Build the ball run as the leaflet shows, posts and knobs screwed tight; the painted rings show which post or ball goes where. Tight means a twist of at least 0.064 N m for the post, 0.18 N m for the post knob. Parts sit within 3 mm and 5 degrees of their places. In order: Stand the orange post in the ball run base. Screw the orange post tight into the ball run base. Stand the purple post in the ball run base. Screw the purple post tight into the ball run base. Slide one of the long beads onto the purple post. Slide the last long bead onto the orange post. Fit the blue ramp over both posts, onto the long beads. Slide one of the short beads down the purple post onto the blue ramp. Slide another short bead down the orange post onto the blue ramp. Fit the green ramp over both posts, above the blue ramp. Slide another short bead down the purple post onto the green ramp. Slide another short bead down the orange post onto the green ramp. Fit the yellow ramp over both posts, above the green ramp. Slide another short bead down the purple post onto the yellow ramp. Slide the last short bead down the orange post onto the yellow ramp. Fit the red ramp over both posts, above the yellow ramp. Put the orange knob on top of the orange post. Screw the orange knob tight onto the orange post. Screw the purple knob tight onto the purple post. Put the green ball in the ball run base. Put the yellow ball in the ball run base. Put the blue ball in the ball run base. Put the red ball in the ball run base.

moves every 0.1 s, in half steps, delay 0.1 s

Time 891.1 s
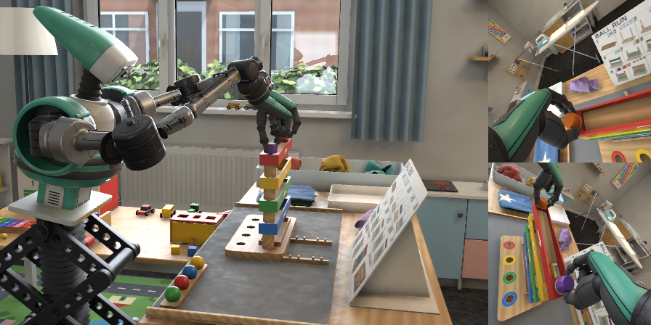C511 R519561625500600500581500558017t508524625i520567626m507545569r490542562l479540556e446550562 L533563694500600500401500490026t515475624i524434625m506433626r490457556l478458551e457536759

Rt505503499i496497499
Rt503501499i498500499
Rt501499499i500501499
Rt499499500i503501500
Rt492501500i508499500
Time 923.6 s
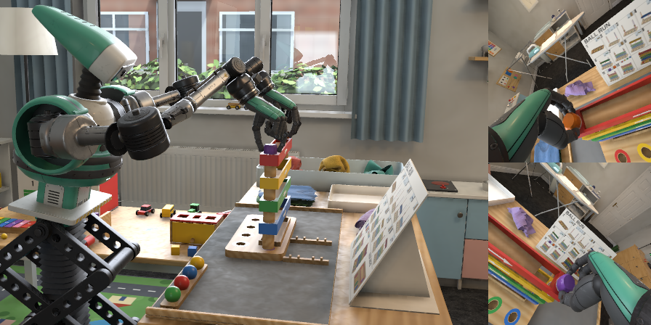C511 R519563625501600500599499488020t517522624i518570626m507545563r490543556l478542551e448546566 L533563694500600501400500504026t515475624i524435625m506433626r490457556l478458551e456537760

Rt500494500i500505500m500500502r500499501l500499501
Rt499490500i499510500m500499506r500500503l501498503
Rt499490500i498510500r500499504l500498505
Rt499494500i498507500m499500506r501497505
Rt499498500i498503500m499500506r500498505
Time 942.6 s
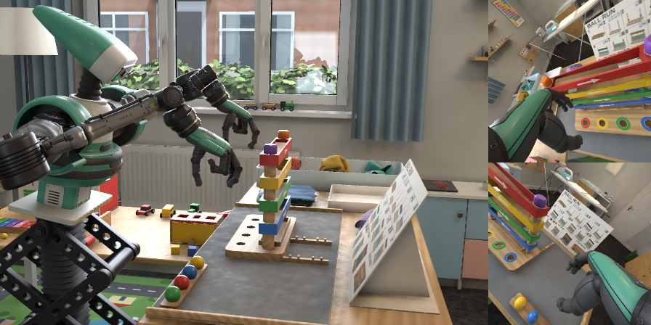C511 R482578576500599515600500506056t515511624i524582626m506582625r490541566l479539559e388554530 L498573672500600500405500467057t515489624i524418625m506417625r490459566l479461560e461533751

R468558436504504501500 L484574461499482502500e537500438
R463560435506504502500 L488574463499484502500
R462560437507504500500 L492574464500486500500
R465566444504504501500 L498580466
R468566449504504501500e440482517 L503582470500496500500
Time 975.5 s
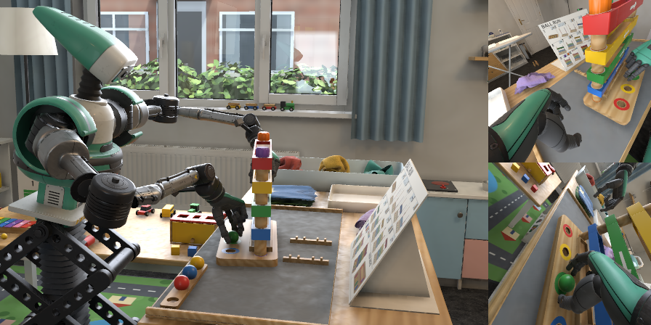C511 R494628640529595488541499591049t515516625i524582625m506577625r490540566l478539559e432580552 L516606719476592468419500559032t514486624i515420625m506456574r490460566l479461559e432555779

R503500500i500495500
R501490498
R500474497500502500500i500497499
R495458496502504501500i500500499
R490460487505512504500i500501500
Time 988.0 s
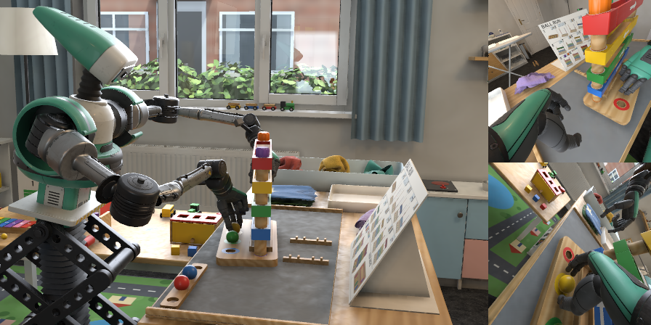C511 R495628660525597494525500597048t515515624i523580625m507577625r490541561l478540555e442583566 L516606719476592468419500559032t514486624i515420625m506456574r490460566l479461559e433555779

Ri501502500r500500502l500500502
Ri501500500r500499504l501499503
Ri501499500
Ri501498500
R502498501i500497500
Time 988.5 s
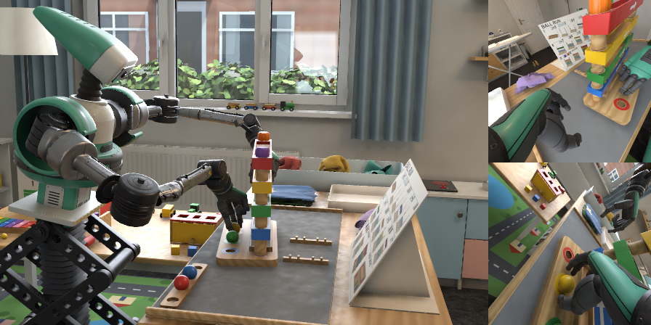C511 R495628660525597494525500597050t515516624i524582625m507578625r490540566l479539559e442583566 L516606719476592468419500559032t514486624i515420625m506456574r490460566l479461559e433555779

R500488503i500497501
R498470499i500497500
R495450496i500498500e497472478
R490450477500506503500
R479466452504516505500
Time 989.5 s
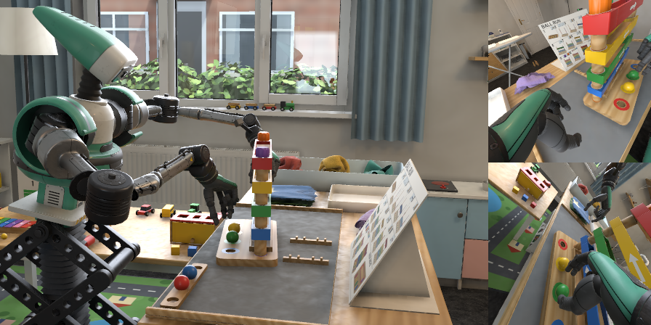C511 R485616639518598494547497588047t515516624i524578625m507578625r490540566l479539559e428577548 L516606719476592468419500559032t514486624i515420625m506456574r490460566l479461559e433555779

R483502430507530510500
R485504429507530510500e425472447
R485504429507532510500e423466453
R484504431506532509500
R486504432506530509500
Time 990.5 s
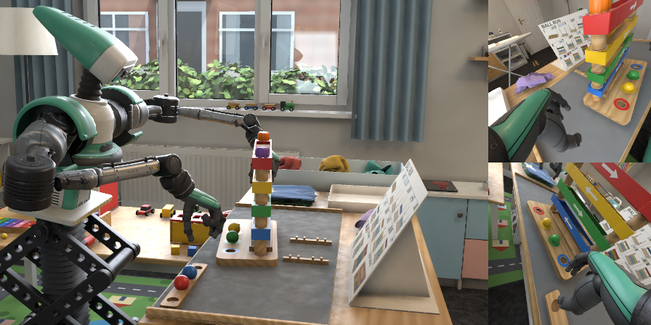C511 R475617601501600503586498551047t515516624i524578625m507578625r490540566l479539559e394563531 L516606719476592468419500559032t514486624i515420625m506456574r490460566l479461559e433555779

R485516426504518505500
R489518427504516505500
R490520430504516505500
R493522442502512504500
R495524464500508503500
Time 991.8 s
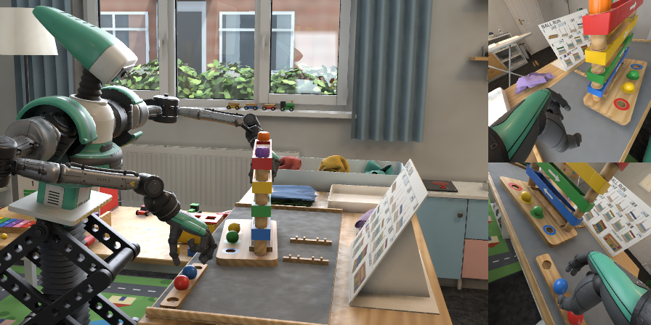C511 R470623580497600506593500536047t515516624i524578625m507578625r490540566l479539559e379554530 L516606719476592468419500559032t514486624i515420625m506456574r490460566l479461559e433555779

hold
hold
R502506504
R502510504
R502516504
R502522501
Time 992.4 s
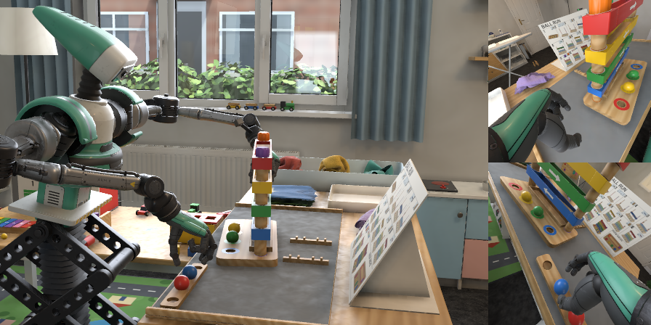C511 R470624580497600506593500536047t515516624i524578625m507578625r490540566l479539559e379554530 L516606719476592468419500559032t514486624i515420625m506456574r490460566l479461559e433555779

R502526501
R502526501
R503518502
R503512502
hold
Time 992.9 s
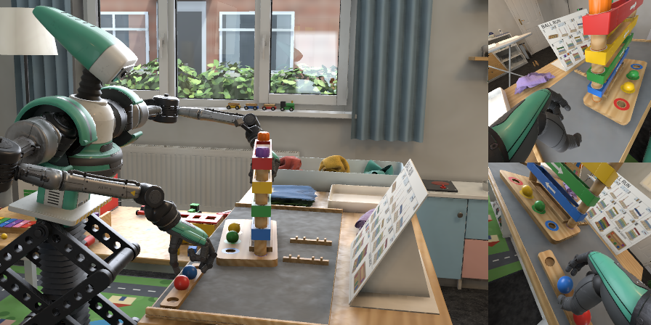C511 R470629580497600506593500536047t515516624i524578625m507578625r490540566l479539559e380556530 L516606719476592468419500559032t514486624i515420625m506456574r490460566l479461559e433555779

hold
hold
Rt500505500i500495500m500495500
hold
Ri500495500m500495500
Rt500503500i500495500m500495500
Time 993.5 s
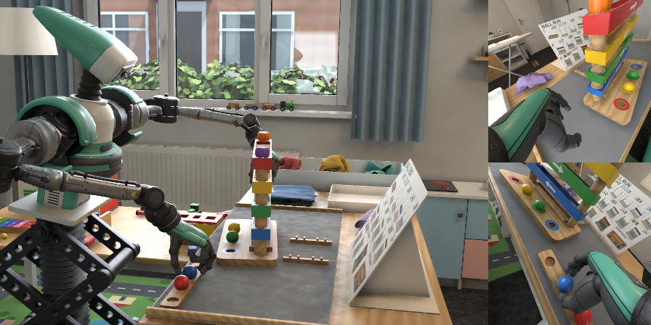C511 R470630580497600506593500536040t515519624i524574625m507574625r490540566l479539559e380556530 L516606719476592468419500559032t514486624i515420625m506456574r490460566l479461559e433555779

Rt500503500i500496500m500495500
Rt500503500i500496500m500495500
Rt500499500i500496500m500495500
Ri500496500m500499500
Rt499500500i499500500
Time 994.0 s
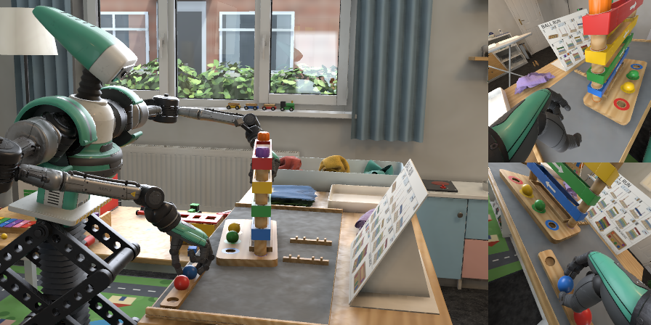C511 R470630580498600506593500536032t515520624i524568625m507568626r490540566l479539559e380556530 L516606719476592468419500559032t514486624i515420625m506456574r490460566l479461559e433555779

Rt500505500i499499500m500498499r500500499
Rt500509499i499497499m500496499r500500497l500500498
Rt500506499i500497499l500500497
Rt500506499i500496499m500496499r500500497
Rr500500497l500500497
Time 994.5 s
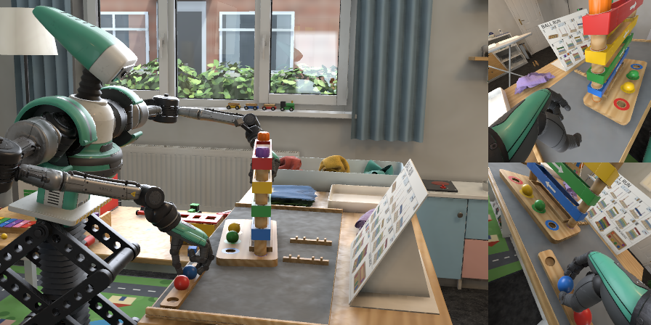C511 R470630580497600506593500536030t515522624i524567625m507567625r490540563l479539557e380556530 L516606719476592468419500559032t514486624i515420625m506456574r490460566l479461559e433555779

Rr500500497l500501498
R502504501r500501498
hold
Rr500501499l500501499
Rt500507499m499495499r500501498
Rt500508499l500501498
R502502501t500509498i499496499r500501498
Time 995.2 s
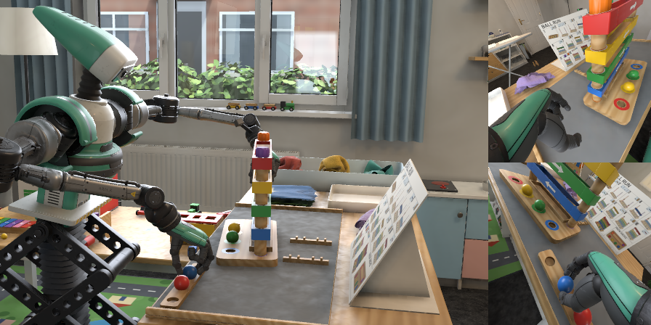C511 R470630580497600506593500536030t515522624i524567625m506567626r490542558l479541553e380556530 L516606719476592468419500559032t514486624i515420625m506456574r490460566l479461559e433555779

R500494503m500495498l500501498
R500484503r499501498
R504468511
R510458520496496499500
R517466540489486494500
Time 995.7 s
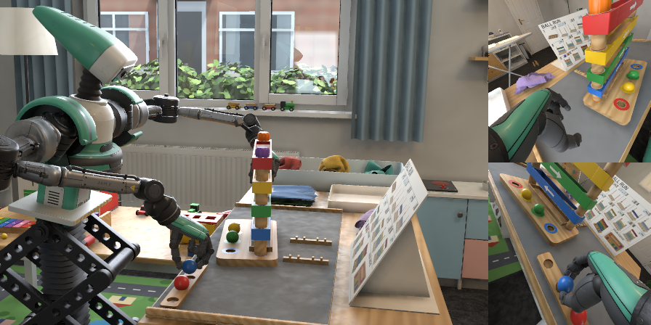C511 R471623581498600505593500537030t515522624i523567625m506567625r490543556l478542551e380555530 L516606719476592468419500559032t514486624i515420625m506456574r490460566l479461559e433555779

R523480557483480490500
R527488568480476487500
R529490572478476486500
R532494571480478487500e555532506
R533498570484480488500
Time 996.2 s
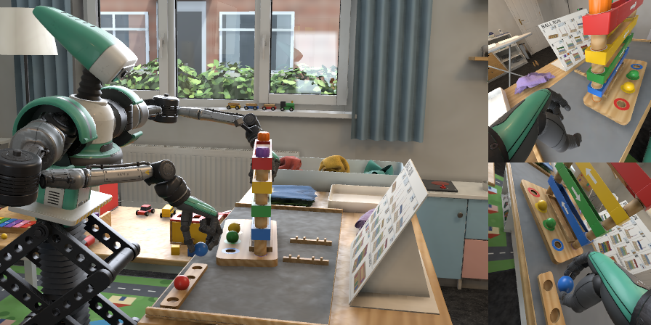C511 R477619597509599488584499555030t515522624i523567625m506567625r489543556l478542551e395565531 L516606719476592468419500559032t514486624i515420625m506456574r490460566l479461559e433555779

R535502564486482489500
R537506560486484492500
R540508557488486493500
R540508557489488492500
R538510553490490493500
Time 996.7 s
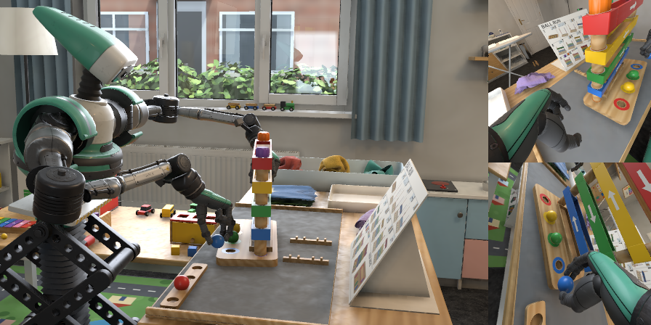C511 R487620612519596479575500566030t515522624i523567625m506567625r489543556l478542551e413575538 L516606719476592468419500559032t514486624i515420625m506456574r490460566l479461559e432555779

R533512550494492495500
R527514538
R518512526
hold
R504504505
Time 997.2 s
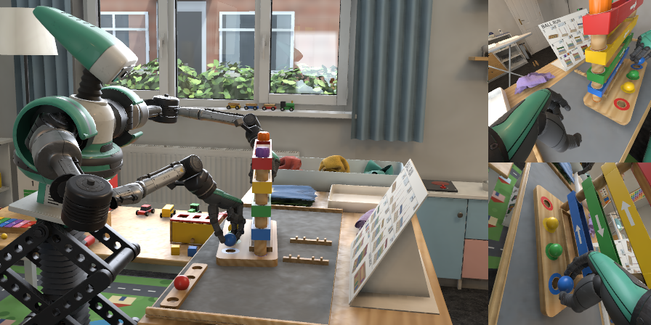C511 R493622620522595477572500569030t515522624i523567625m506567625r489543556l478542551e422579544 L516606719476592468419500559032t514486624i515420625m506456574r490460566l479461559e432555779

hold
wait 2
R504504501
R506508502
R506512502
R506512502
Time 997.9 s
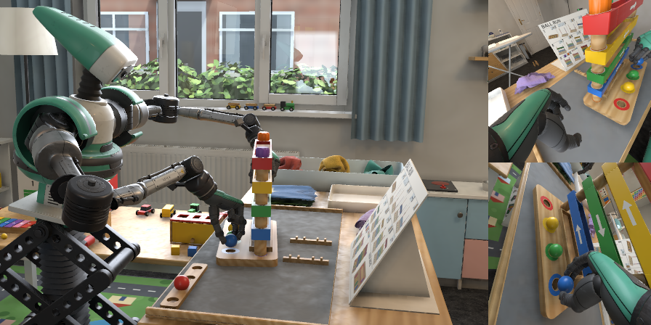C511 R493623620522595477573500569030t515522624i523567625m506567625r489543556l478542551e422580545 L516606719476592468419500559032t514486624i515420625m506456574r490460566l479461559e432555779

R504512501
R503514502
R503514502
R504514501
R504512501
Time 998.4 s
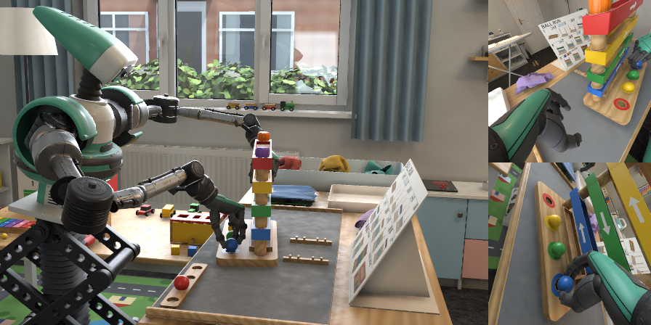C511 R494626620522595477572500569030t515522624i523567625m506567625r489543556l478542551e422581545 L516606719476592468419500559032t514486624i515420625m506456574r490460566l479461559e432555779

R503510502
R503502502
hold
hold
hold
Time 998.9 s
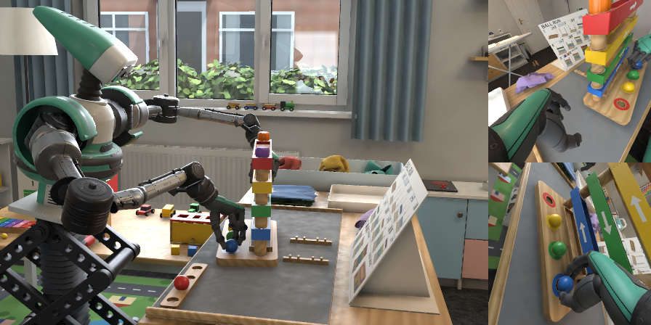C511 R494626620522595477572500569030t515522624i523566625m506566625r489543556l478542551e422581545 L516606719476592468419500559032t514486624i515420625m506456574r490460566l479461559e433555779

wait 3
R502504501
R500504503
hold
hold
R502504501
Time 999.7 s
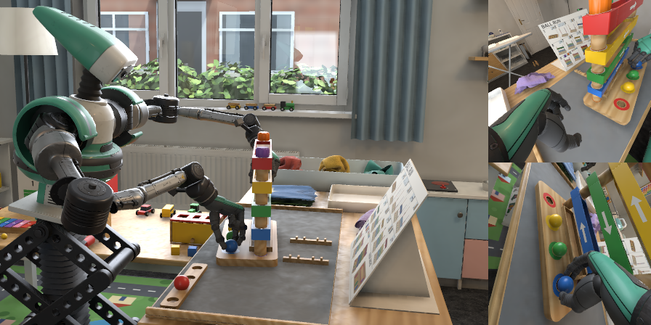C511 R494626620522595477572500569030t515522624i523566625m506566625r489543556l478542551e422581545 L516606719476592468419500559032t514486624i515420625m506456574r490460566l479461559e432555779

hold
hold
hold
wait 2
R504504501
hold
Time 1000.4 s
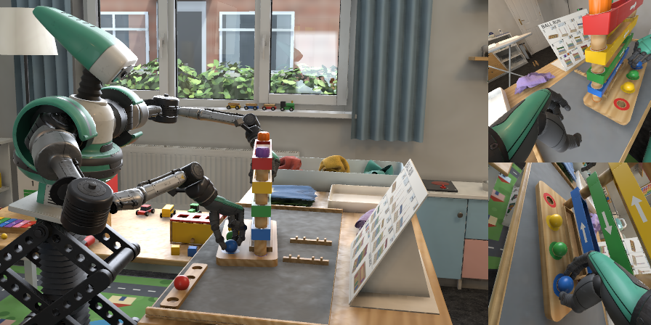C511 R494627620522595477572500569030t515522624i523566625m506566625r489543556l478542551e421581545 L516606719476592468419500559032t514486624i515420625m506456574r490460566l479461559e432555779

hold
Rt499507499i500497499m500497499
Rt500502500i500499500m500499500
Rt500499500i500501500m500501500
Rt500499500i500502500m500501500
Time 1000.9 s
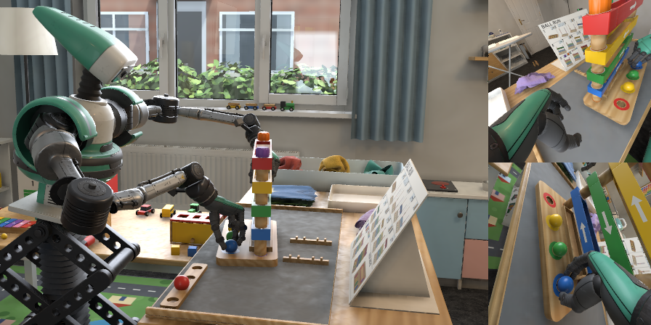C511 R494627620522595477572500569031t515521624i524567625m506567625r489543556l478542551e421581545 L516606719476592468419500559032t514486624i515420625m506456574r490460566l479461559e432555779

Rt500498500i500502500m500502500
Rt500498500i500502500m500503500
Rt500495500i500507500m500507500r500499501l500499501
Ri500508500m500508500r500499504l500498504
Rt500498500l500499503
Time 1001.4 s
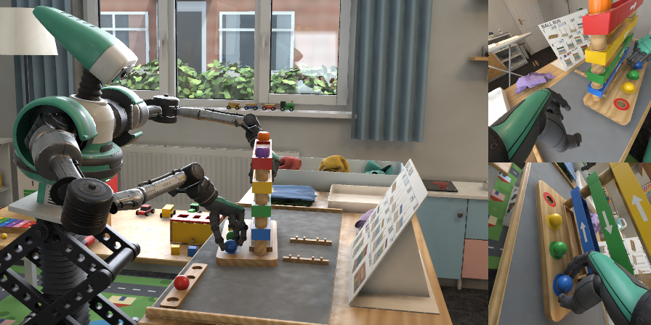C511 R494627620522595477572500569043t515516624i524574625m506574625r490542558l478540553e421581545 L516606719476592468419500559032t514486624i515420625m506456574r490460566l479461559e433555779

Rm500503500r500499507l501499505
Rt500501500l501499504
Rr500499504l501499504
hold
Rr500500501
hold
R502500501
R499492502
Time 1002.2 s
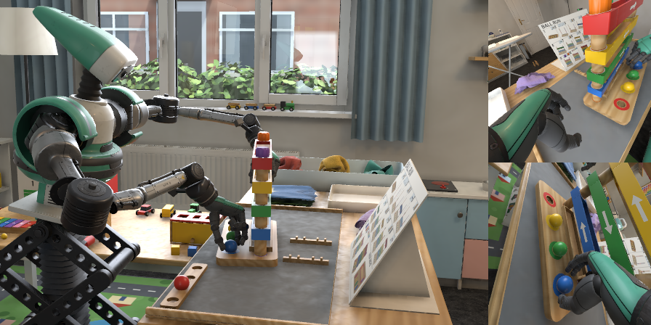C511 R494627620522595477572500569046t515516624i524577625m506577625r490540566l479539559e421581545 L516606719476592468419500559032t514486624i515420625m506456574r490460566l479461559e432555779

R497480500
R492466497
R486460485500502503500
R476470462505504506500
R467486443510504510500
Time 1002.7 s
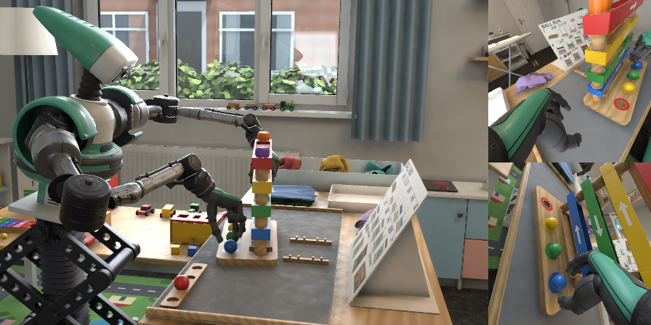C511 R492620619522595477573500569046t515516624i524577625m506577625r490540566l479539559e420578543 L516606719476592468419500559032t514486624i515420625m506456574r490460566l479461559e432555779

R463494432513506510500
R464496431511506508500
R468498429510506510500
R471502428510506510500
R472506427508504509500
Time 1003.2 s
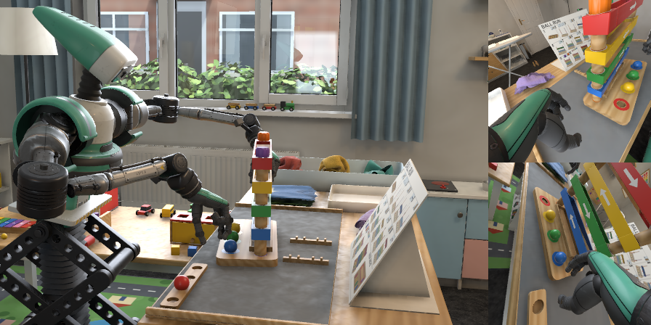C511 R482617601514598485576499565046t515516624i524577625m506577625r490540566l479539559e401568533 L516606719476592468419500559032t514486624i515420625m506456574r490460566l479461559e432555779

R471508428508504509500
R473508430508504509500
R475508429508506509500
R477510428508506509500
R477510428507504508500
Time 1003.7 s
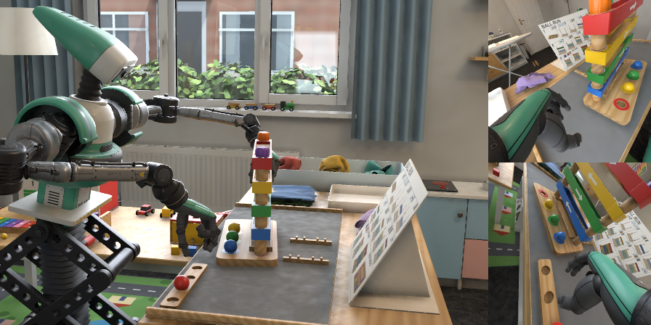C511 R472619580505600494579500561046t515516624i524577625m506577625r490540566l479539559e379554530 L516606719476592468419500559032t514486624i515420625m506456574r490460566l479461559e432555779

R478516429507504508500
R481520438507504508500
R488518456
R496514475
R500510490502500501500
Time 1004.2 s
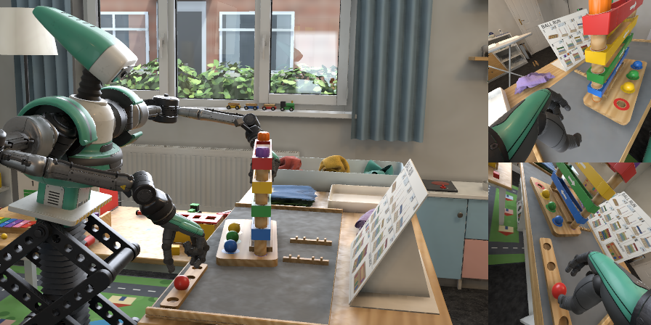C511 R467622565501600499581500559046t515516624i524577625m506577625r490540566l479539559e373549531 L516606719476592468419500559032t514486624i515420625m506456574r490460566l479461559e432555779

hold
hold
hold
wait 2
R502502507
hold
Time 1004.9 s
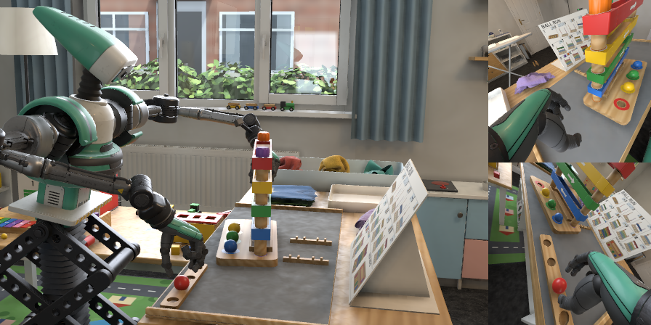C511 R467623564500600500581500559046t515516624i524577625m506577625r490540566l479539559e373548531 L516606719476592468419500559032t514486624i515420625m506456574r490460566l479461559e433555779

R504500505
hold
hold
R503506502
R505508504
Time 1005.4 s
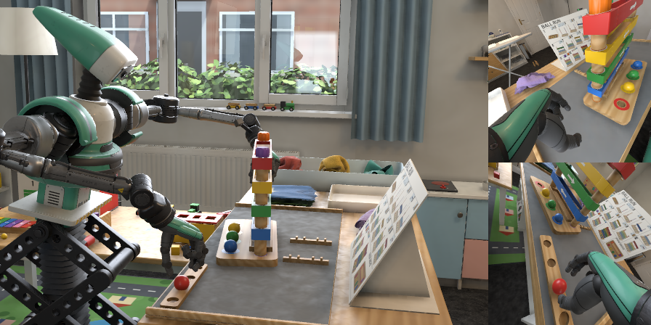C511 R467623564500600500581500559046t515516624i524577625m506577625r490540566l479539559e373548531 L516606719476592468419500559032t514486624i515420625m506456574r490460566l479461559e432555779

R504514505
R505518504
R505522504
R503522502
R503520502
